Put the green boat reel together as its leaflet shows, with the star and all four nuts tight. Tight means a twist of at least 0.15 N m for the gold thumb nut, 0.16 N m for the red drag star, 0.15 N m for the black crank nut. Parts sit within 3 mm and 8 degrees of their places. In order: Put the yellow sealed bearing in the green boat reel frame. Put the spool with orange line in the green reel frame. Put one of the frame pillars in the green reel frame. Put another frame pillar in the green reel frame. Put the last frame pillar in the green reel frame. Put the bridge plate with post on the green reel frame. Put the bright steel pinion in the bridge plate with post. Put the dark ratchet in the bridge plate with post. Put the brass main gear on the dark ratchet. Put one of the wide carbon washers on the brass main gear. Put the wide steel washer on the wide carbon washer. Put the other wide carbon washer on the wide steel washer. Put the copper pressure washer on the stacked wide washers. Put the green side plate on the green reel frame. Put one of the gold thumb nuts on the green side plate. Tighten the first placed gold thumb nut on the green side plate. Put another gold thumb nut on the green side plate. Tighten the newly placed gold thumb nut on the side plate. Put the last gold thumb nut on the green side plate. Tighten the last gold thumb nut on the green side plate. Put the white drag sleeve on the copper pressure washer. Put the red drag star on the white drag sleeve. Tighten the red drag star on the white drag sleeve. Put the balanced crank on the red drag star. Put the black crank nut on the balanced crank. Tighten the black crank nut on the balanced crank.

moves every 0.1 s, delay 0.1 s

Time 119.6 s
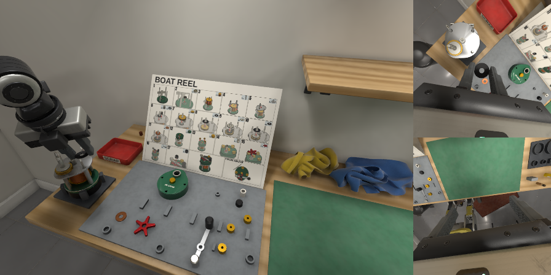C536 R598533287500600500597500477110e622511228 L421579343498594535597493525031e376532270 E513536

L456486509505503506500
L470502506503502504500
L486516503501501502500
L495514501
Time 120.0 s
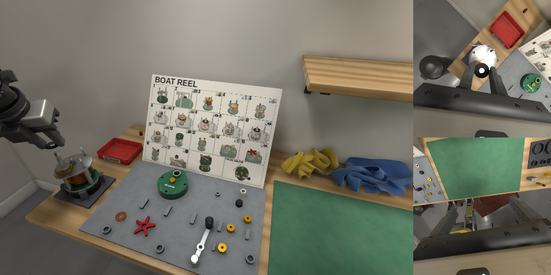C536 R598533287500600500597500477110e622511228 L405577346493591541598498521031e373535262 E513536

hold
hold
hold
L501503500499501498500
L501507500498501495500
